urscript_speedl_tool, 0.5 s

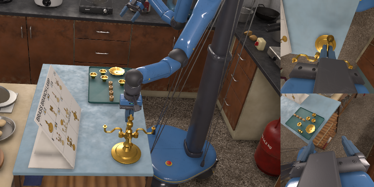R 15 862 2132, -50 67 -55, -74 0 67, 94. L 59 966 1203, 0 100 4, 100 0 9, 7. Base. Camera 1126, 7 56 82, 99 -12 0

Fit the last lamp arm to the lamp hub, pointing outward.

speedl(in_tool([0.000, 0.000, 0.000, 0.00, 0.00, 0.00]), a=5) # right
rq_move(0) # right
speedl(in_tool([-0.001, 0.000, 0.023, 0.00, 0.00, 0.00]), a=5) # left
rq_move(241) # left
set_base([0.000, 0.000, 0.000])
